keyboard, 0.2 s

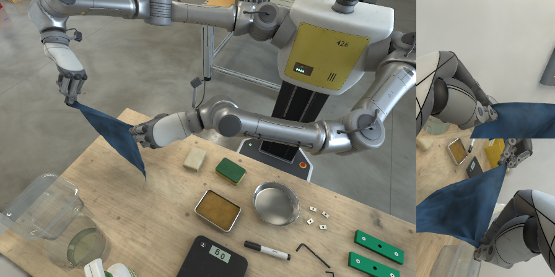R -397 473 488, -34 82 -47, 81 0 -59, 0, tips 17 43 135, 18 54 135, 7 48 68, -11 47 60. L -186 475 380, -80 50 31, 51 31 80, 0, tips 17 -44 135, 18 -57 136, 7 -49 67, -11 -47 60. Camera 759, 1 80 60, 100 -1 0

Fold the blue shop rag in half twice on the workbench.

-
